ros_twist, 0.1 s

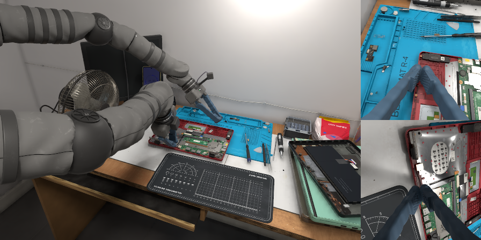R 564 288 48, 24 38 -89, 48 75 45, 0. L 773 400 59, 60 -39 -70, -55 -83 -1, 0. Camera 441 -439 568, 18 85 -50, 98 -20 1

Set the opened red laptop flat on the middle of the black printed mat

right_twist: {linear: {x: 0.027, y: -0.011, z: 0.000}, angular: {x: 0.10, y: -0.05, z: 0.00}}
right_gripper: {position: 0.017}
left_twist: {linear: {x: -0.012, y: 0.032, z: -0.001}, angular: {x: 0.70, y: -0.44, z: -0.83}}
left_gripper: {position: 0.000}
